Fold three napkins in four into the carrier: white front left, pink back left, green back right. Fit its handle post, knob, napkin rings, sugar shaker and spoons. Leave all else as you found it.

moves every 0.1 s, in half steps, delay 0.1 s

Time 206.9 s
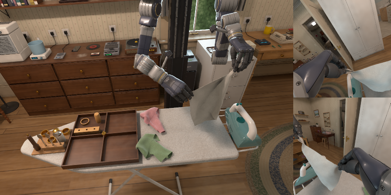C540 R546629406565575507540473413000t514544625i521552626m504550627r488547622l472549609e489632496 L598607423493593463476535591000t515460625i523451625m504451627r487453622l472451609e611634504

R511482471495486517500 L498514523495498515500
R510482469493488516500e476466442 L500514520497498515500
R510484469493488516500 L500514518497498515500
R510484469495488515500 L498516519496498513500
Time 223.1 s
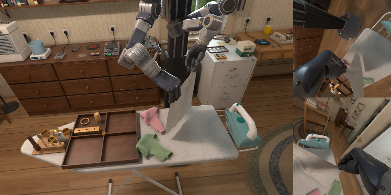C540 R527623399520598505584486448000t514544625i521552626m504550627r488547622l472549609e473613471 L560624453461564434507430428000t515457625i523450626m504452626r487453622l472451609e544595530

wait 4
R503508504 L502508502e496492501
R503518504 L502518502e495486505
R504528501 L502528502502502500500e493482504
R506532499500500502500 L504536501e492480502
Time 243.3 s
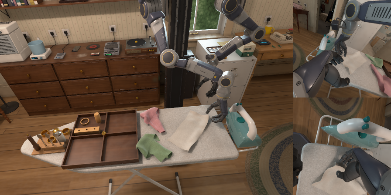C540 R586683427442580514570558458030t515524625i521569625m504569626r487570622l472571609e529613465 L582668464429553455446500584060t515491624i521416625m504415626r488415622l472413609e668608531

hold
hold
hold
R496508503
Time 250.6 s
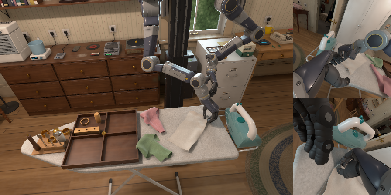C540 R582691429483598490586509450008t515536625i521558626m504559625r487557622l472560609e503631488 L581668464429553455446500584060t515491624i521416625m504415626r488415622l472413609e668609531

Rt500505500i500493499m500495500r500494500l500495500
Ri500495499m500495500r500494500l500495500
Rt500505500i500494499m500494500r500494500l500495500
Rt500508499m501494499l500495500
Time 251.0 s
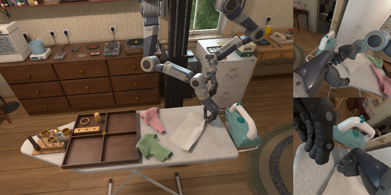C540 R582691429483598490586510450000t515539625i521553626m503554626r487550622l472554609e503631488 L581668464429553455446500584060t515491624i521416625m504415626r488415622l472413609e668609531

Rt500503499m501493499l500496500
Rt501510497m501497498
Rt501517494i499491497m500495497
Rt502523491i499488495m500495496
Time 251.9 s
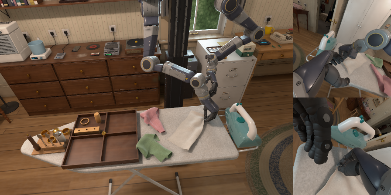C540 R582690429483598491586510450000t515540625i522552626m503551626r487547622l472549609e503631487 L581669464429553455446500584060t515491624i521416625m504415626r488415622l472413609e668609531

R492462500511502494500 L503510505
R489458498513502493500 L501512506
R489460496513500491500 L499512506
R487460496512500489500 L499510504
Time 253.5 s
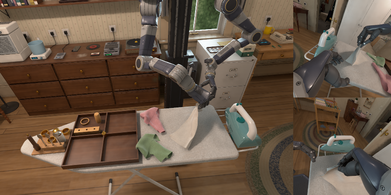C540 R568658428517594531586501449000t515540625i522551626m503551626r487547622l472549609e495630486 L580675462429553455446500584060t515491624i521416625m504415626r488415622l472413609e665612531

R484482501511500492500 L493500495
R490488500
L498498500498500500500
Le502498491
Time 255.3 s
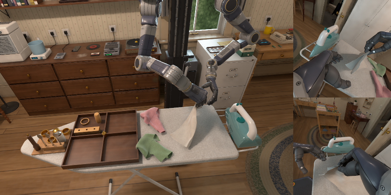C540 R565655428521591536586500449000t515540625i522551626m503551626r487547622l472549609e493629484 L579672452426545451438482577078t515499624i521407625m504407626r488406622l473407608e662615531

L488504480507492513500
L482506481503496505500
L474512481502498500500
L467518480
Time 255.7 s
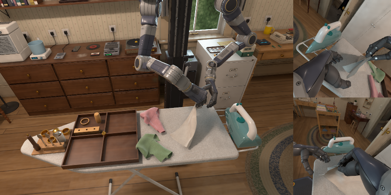C540 R565655428521591536586500449000t515540625i522551626m503551626r487547622l472549609e493629484 L577672447424540449436472572078t515499624i521407625m504407626r488406622l473407608e658618531

L468518484
L476514491e477518488
L487508498
hold
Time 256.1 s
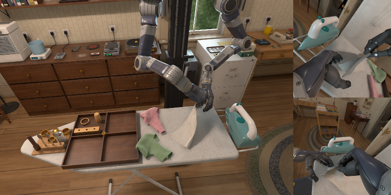C540 R565655427521591536586500449000t515540625i522551626m503551626r487547622l472549609e493629484 L570676443425541448436472571078t515499624i521407625m504407626r488406622l473407608e652624528

L500498502
hold
hold
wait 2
Lt500494500i500504500m500504500r500504500l500505501
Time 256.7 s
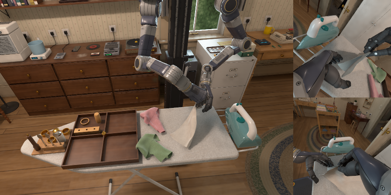C540 R565655427521591536586500449000t515540625i522551626m503551626r487547622l472549609e493629484 L570677443425541448435472571078t515499624i521407625m504407626r488406622l473407608e651624528

Lt500487500i500512500m500512500r500511500l500512501
Lt500487500r500511500l500513501
Lt500488500i500511500m500512500r500511500l499508499
Lt500490500i500512500m500512500r500512500l499509499
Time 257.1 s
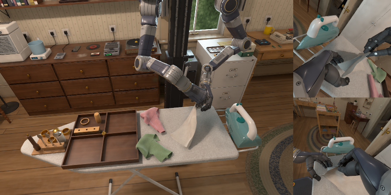C540 R565655427521591536586500449000t515540625i522551626m503551626r487547622l472549609e493629484 L570677443425541448435472571055t515488624i521418625m504417626r488416622l473420610e651624528

Lt500490500i500512500m500512500r500512500l500511500
Lt500491500i500512500m500513500r500512500l500513500
Lt500491500i500511500m500511500r500512500l500505500
Lt500491500i500506500m500506500r500506500l500504500
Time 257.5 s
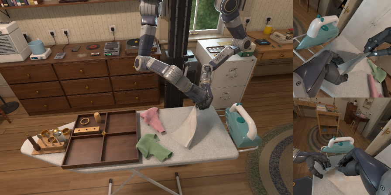C540 R565655427521591536586500449000t515540625i522551626m503551626r487547622l472549609e493629484 L570677443425541448435472571030t515476624i521432626m504432626r488431622l472433609e651624528

Lt500499499m500502499r500508500l500505500
Lt501493498i500506498m500504498r500508500l500508500
Lt501487496i500509497m500506498l500507500
Lt501485496i500510497m500506499
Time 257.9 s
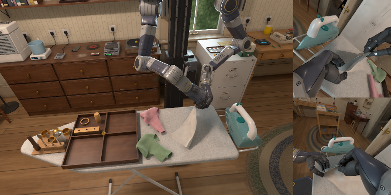C540 R565655428521591536586500449000t515540625i522551626m503551626r487547622l472549609e493629484 L570677443425541448435472571016t515469623i521439625m504438624r488441622l472439609e651624528

hold
Lm500503500r500502500l500502500
Lt500499500i500501500m500502500
Lt500502501i500500501m500501500r500502500l500502500
Lt500503502r500502500l500502500
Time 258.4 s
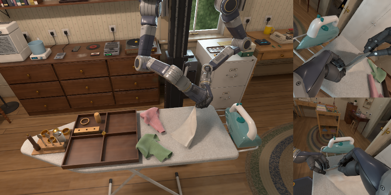C540 R565655428521591536586500449000t515540625i522551626m503551626r487547622l472549609e493629484 L570677443425541448435472571001t516460621i521445623m504443624r488445622l472443609e651624528

L500500502t500504502i500500501r500502500
Lt500504502m500500501r500502500l500502500
Lm500501501r500502499
Ll500502500
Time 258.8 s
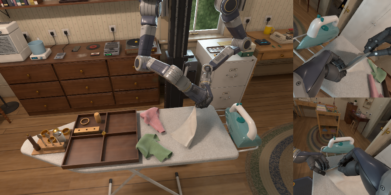C540 R565655428521591536586500449000t515540625i522551626m503551626r487547622l472549609e493629484 L570677443425541448435472571006t516465624i521444625m504443625r488447622l472446609e651624528

L500498502t500501500r500502500
hold
Ll500501500
Lt500501501
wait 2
Li500500501m500501500r500501500
Li500501501l500501500
hold
Lt500499500i500502500m500501500r500501500l500502500
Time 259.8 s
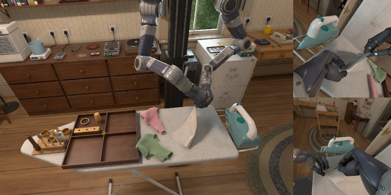C540 R565655427521591536586500449000t515540625i522551626m503551626r487547622l472549609e493629484 L570677443425541448435472571007t515466625i521445626m504445625r488450622l472448609e652624528

Lm500501500r500501500
Lt500498500
Li500501500m500501500r500501500
Lm500501500r500501500l501501500
Li500501500m500502500r500502500
Lt500499500
Li500501500l500501500
Lm500501500
Lt499499500i500501500
hold
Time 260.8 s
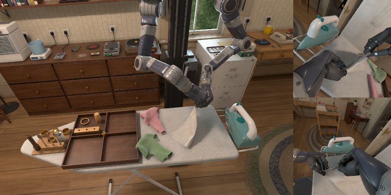C540 R565655428521591536586500449000t515540625i522551626m503551626r487547622l472549609e493629484 L570677443425541448435472571001t515464625i521447626m504448625r488453622l473451609e652624528

Li500502500m500501500
Lt500498500
hold
Lt500497499i500502499m500502500
hold
Li500502499
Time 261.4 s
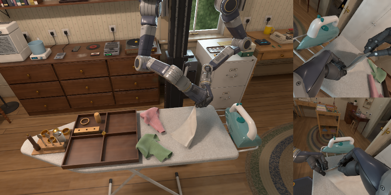C540 R565655428521591536586500449000t515540625i522551626m503551626r487547622l472549609e493629484 L570677443425541448435472571000t515464625i521448626m504449626r488453622l473451609e652624528

hold
hold
hold
Lt500495499i499503499m500502499
Lt501490497i499505498m500503498
Lt501484495i499509497m500505498
Lt502480493i499511496m500506497
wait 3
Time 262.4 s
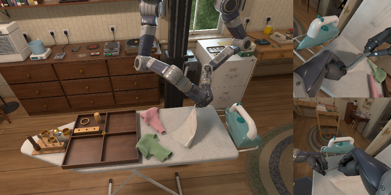C540 R565655428521591536586500449000t515540625i522551626m503551626r487547622l472549609e493629484 L570677443425541448435472571000t515463625i521449626m503450626r488453622l473451609e652624528

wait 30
R496494503500504498500 L500494502498504500500
R492490502501506496500 L500488502496510499500e506494509
R490484500501510494500 L500482502495516497500e509492516
R488480500501512494500 L502478502495518495500
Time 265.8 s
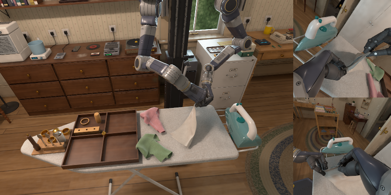C540 R564654427524590536584499446000t515540625i522551626m503551626r487547622l472549609e493629486 L570675443423541451439473575000t515463625i521449626m503450626r488453622l473451609e652623529

R485480499501514494500 L502474502493520495500
R485480499500514492500 L500476502493522495500
R485480499500514492500 L500476502493522497500
R485478499501514494500 L502474502493520497500e530474478
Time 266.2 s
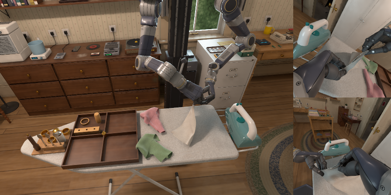C540 R562649427533588534578494438000t515540625i522551626m503551626r487547622l472549609e493631490 L571670443417542462451479585000t515462625i521448626m503450626r488453622l473451609e657620529

R486478501501514494500 L502474502493520495500e533472471
R484478501500514492500 L502476500493522495500
R484478501500514492500 L502476500493522495500i499512495
R484478503500514492500 L502476502493520495500
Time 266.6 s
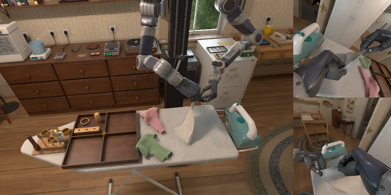C540 R559645427541586530570491430000t515540625i522551626m503551626r487547622l472549609e494633495 L571664443414543474465485592000t515462625i521448626m503450626r488453622l473451609e664614525

R484478503500512492500 L502476502493520497500
R482478503500514492500 L500476502493522497500
R483478505500514492500 L502474502495522495500
R483478505501514494500 L502474502495520495500
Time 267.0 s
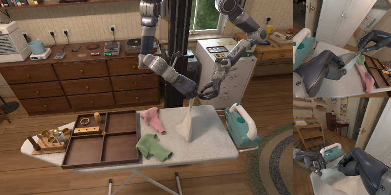C540 R556641427549583526562487423000t515540625i522551626m503550626r487547622l472549609e495634500 L571659443411544486479490597000t515462624i521447626m503450626r488453622l473451609e668609522

R483478505501514494500 L502474500493520495500
R483478507500514492500 L502472502493520495500
R483478507500514492500 L502470502493522495500
R483478507501514494500 L502470502493522497500
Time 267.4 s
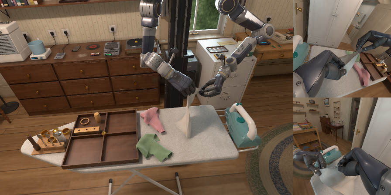C540 R554637428556580521553485417000t515540625i522551626m503550626r487547622l472549609e498635506 L572652443412547497495495600000t515461624i521447626m503450626r488453622l473451609e672603517

R484480509501514494500 L500470502493520497500
R484480511500512492500 L500472502493518495500e507488495
R487484509501510494500 L503480504496510491500e510482488
R489488508499508496500 L501482504496502491500e512478487
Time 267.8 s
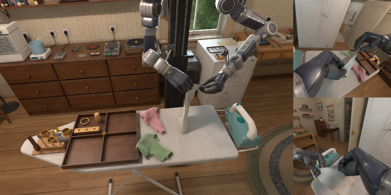C540 R551632430563576516544483412000t515540625i522551626m503550626r487547622l472549609e501636511 L572646444414550508509500600000t516461624i521446626m503450626r488453622l473451609e674600515

R489490506499508496500 L495478507495500493500e497508517
R489488506499508496500 L495478507496496493500e478544553
R488486511501510496500 L499474506495492487500e459566573
R487482515501512494500 L499468506492492481500e452566565
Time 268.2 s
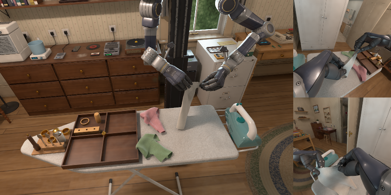C540 R550630431566574512538482409000t515540625i522551626m503550626r487547622l472549609e503636515 L572642444418557505508502600000t516461624i521446626m503450626r488453622l473451609e673602519

R485482517501512494500 L499464504492492479500
R485482515501514494500 L499462504494492479500
R487482515500514492500 L497462505494492481500
R487482517500514492500 L495464505492494481500
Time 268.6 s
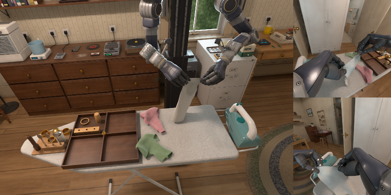C540 R547626434571571506527481406000t515540625i522551626m503551626r487547622l472549609e507636520 L572635445427569497502506600000t516461624i521447626m503450626r488453622l473451609e663615530

R487480519501514494500 L495464505492494479500
R490482520501512494500 L493464507492492479500e455536491
R490482520500512492500 L493462507492492481500e439542492
R490482522500514492500 L491462508492494481500e425546490
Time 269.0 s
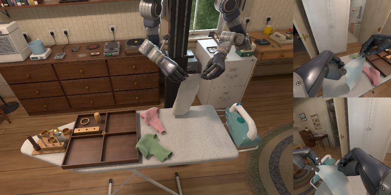C540 R545622438575567499516480403000t515540625i522551626m503551626r487547622l472549609e513635527 L571627445439578489498512599000t516461624i521447626m503450626r488453622l473451609e654622529

R490482522500514492500 L491464508492494479500e412546487
R490482520500512492500 L491466508494494479500e398544488
R492482520501512494500 L491466508494492479500e379538495
R492484520501514494500 L491466508492492481500e366530504
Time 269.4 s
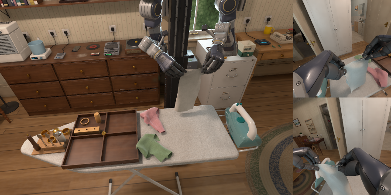C540 R543618442578562491505480402000t515541625i522552626m503551626r487547622l472549609e519632535 L570620446452586482495518598000t516461624i521447626m503450626r488453622l473451609e635632526

R492486520501510494500 L491472508495494485500e385516506
R495488515501506496500 L495478505496496489500e415504505
R500494508502504498500 L496488503
R501498504 L498496502500500498500
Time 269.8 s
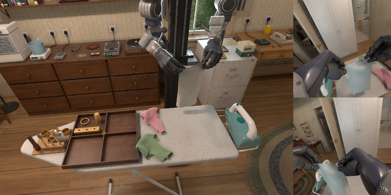C540 R542615445580559486497481402000t515541625i522552626m503551626r487547622l472549609e525629540 L569614447462590477493522597000t516461624i521447626m503450626r488453622l473451609e611636527

hold
hold
L500500502
hold
hold
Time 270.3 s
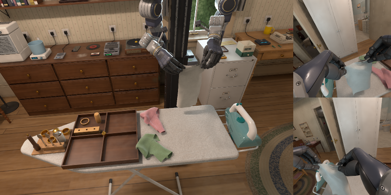C540 R542615445580559486496481402000t515541625i522552626m503551626r487547622l472549609e525629540 L569614447463590477493522597000t516461624i521447626m503450626r488453622l473451609e608636527

hold
hold
R503500504
hold
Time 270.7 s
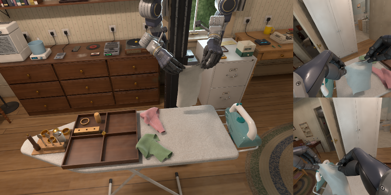C540 R542615445580559486496481402000t515541625i522552626m503551626r487547622l472549609e525629540 L569614447463590477493522597000t516461624i521447626m503450626r488453622l473451609e608636527

R500500502498500500500
hold
hold
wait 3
B500496500
